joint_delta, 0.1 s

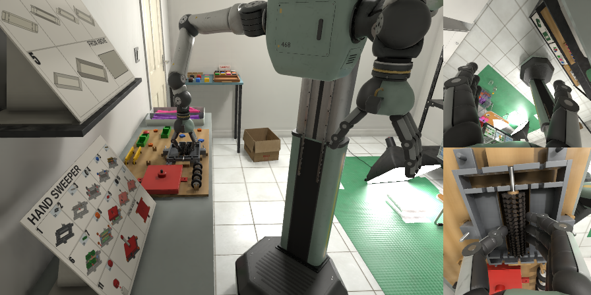R joints 67 87 -119 113 -41 -19 -29, 266 -463 847, 1 0 -100, -73 69 0, 29, tips 0 -25 145, 23 22 146, 0 22 147, -23 22 147. L joints -30 133 20 119 -57 23 -125, 455 359 1159, 0 0 -100, 0 -100 0, 126, tips 0 76 145, 23 -74 147, 0 -74 147, -23 -74 147. Torso joints 881. Base. Camera 1032 502 1400, -66 -63 -41, -69 72 0

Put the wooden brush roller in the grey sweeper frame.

R499500499499502500499501t500500500i500501500m500501500r500501500 B500500500
